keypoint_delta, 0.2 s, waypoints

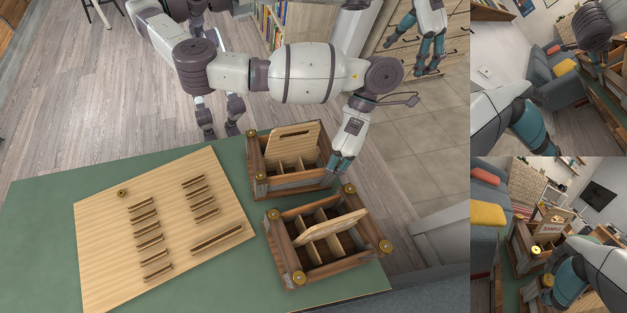R 261 610 325, 0 100 0, -55 0 -84, 42, tips 21 27 153, 33 89 154, 9 89 154. L 477 477 605, 1 100 0, -34 0 94, 119, tips 21 14 152, 30 -130 154, 6 -130 154. Camera 1523, -6 86 50, 100 7 0

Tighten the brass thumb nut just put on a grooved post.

R499500502486500502515500497t500500500i500499500m500499500 L500500500
